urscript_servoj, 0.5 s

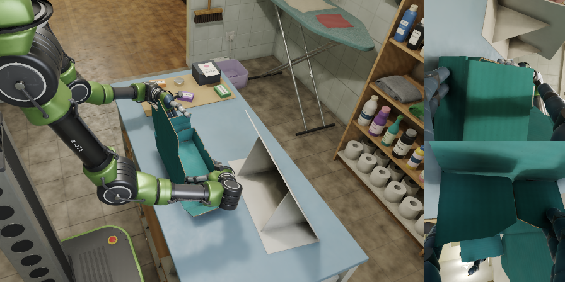R joints 12 13 61 71 -74 149, 507 -107 66, -30 82 -49, -94 -34 0, 126, tips 0 -75 146, 12 75 146, -12 72 147. L joints 16 6 64 106 -96 63, 528 108 124, 33 -86 -39, 0 -41 91, 118, tips 0 68 146, 12 -67 147, -12 -68 146. Torso joints 745. Base. Camera 142 -864 1025, 34 64 -69, 91 -42 6
servoj([0.2158, 0.2186, 1.0687, 1.2397, -1.2834, 2.5989]) # right
rq_move(0) # right
set_thumb([0.000, -0.075, 0.146]) # right
set_index([0.012, 0.075, 0.146]) # right
set_middle([-0.012, 0.072, 0.147]) # right
servoj([0.2825, 0.1088, 1.1170, 1.8445, -1.6822, 1.1022]) # left
rq_move(15) # left
set_thumb([0.000, 0.068, 0.146]) # left
set_index([0.012, -0.067, 0.147]) # left
set_middle([-0.012, -0.068, 0.146]) # left
set_torso([0.745])
set_base([0.000, 0.000, 0.0000])

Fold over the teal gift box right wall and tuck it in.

servoj([0.2191, 0.2047, 1.0620, 1.2754, -1.2724, 2.5554]) # right
rq_move(20) # right
set_thumb([0.000, -0.072, 0.146]) # right
set_index([0.012, 0.028, 0.153]) # right
set_middle([-0.012, 0.104, 0.127]) # right
servoj([0.2758, 0.1114, 1.0672, 1.9166, -1.6904, 1.0586]) # left
rq_move(19) # left
set_middle([-0.012, -0.065, 0.148]) # left
